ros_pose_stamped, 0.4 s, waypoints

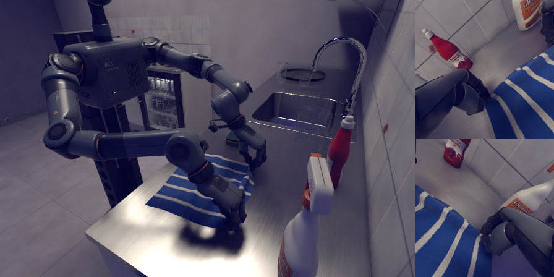R 745 -270 15, 2 0 -100, 100 6 2, 0, tips 18 48 118, 25 60 124, 6 58 123, -13 56 121. L 721 -47 26, 2 0 -100, -100 -5 -2, 0, tips 15 -48 120, 24 -56 124, 6 -58 125, -13 -51 121. Camera 905 -620 475, -45 74 -51, 86 51 -3
right_pose: {position: {x: 0.7445, y: -0.2697, z: 0.0152}, orientation: {x: 0.686, y: 0.728, z: 0.008, w: 0.010}}
right_gripper: {position: 0.0000}
right_thumb: {thumb_x: 0.0178, thumb_y: 0.0480, thumb_z: 0.1180}
right_index: {index_x: 0.0247, index_y: 0.0597, index_z: 0.1235}
right_middle: {middle_x: 0.0056, middle_y: 0.0576, middle_z: 0.1228}
right_ring: {ring_x: -0.0134, ring_y: 0.0558, ring_z: 0.1211}
left_pose: {position: {x: 0.7212, y: -0.0471, z: 0.0256}, orientation: {x: -0.724, y: 0.689, z: -0.009, w: 0.006}}
left_gripper: {position: 0.0000}
left_thumb: {thumb_x: 0.0148, thumb_y: -0.0475, thumb_z: 0.1199}
left_index: {index_x: 0.0243, index_y: -0.0561, index_z: 0.1243}
left_middle: {middle_x: 0.0056, middle_y: -0.0576, middle_z: 0.1247}
left_ring: {ring_x: -0.0129, ring_y: -0.0510, ring_z: 0.1211}

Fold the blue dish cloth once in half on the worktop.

right_pose: {position: {x: 0.7400, y: -0.2718, z: 0.0229}, orientation: {x: 0.686, y: 0.727, z: 0.003, w: 0.006}}
right_thumb: {thumb_x: 0.0212, thumb_y: 0.0681, thumb_z: 0.1078}
right_index: {index_x: 0.0226, index_y: 0.0392, index_z: 0.1159}
right_middle: {middle_x: 0.0056, middle_y: 0.0496, middle_z: 0.1197}
right_ring: {ring_x: -0.0133, ring_y: 0.0545, ring_z: 0.1211}
left_pose: {position: {x: 0.7193, y: -0.0471, z: 0.0317}, orientation: {x: -0.725, y: 0.689, z: -0.009, w: 0.006}}
left_thumb: {thumb_x: 0.0209, thumb_y: -0.0717, thumb_z: 0.1059}
left_index: {index_x: 0.0224, index_y: -0.0367, index_z: 0.1151}
left_middle: {middle_x: 0.0056, middle_y: -0.0465, middle_z: 0.1190}
left_ring: {ring_x: -0.0130, ring_y: -0.0509, ring_z: 0.1211}
